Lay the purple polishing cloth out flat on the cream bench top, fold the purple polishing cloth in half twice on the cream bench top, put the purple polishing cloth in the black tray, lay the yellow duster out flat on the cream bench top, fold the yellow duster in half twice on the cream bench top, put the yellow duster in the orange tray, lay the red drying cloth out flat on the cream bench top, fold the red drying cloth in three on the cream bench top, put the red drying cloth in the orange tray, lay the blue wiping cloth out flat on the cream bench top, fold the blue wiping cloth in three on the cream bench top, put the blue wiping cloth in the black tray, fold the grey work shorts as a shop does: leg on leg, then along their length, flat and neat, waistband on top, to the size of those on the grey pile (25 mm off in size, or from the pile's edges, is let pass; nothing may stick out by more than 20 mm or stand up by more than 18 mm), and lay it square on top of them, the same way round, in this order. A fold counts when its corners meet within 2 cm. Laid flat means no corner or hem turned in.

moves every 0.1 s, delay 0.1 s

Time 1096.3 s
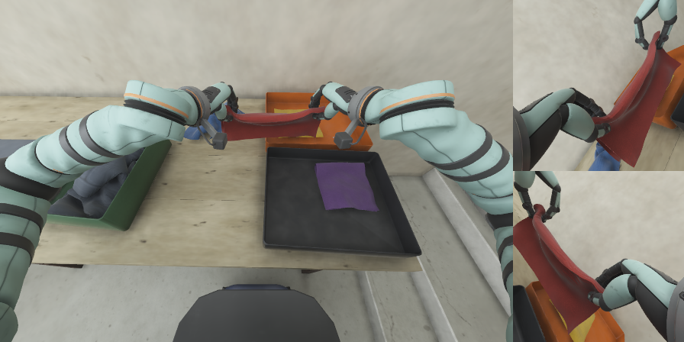C556 R536564338483589543466454582002t514534603i518548604m503548604e613568272 L486564338517589543466546418006t513471604i518452605m503452604e401562286 E500540

R520501526 L520500527
R520501527500501500500 L520500527
R520500527 L520499527
R520501526 L520499527
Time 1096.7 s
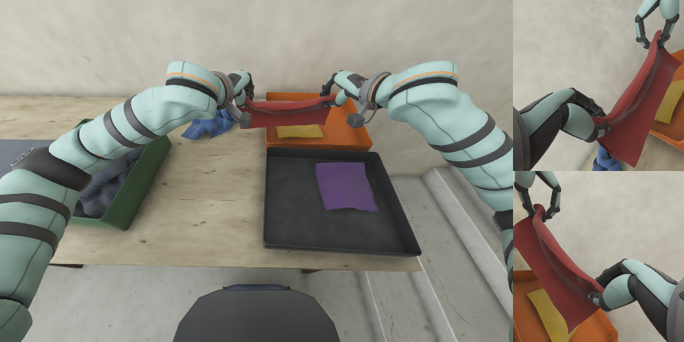C556 R546564351483589543467454583002t514534603i518548604m503548604e614567271 L495564350517589543467546418006t513471604i518452605m503452604e412562292 E500540

R519502525 L519501526
R518503525 L518503526
R518505526501501500500 L519505526
R519507525501502500500 L519507526
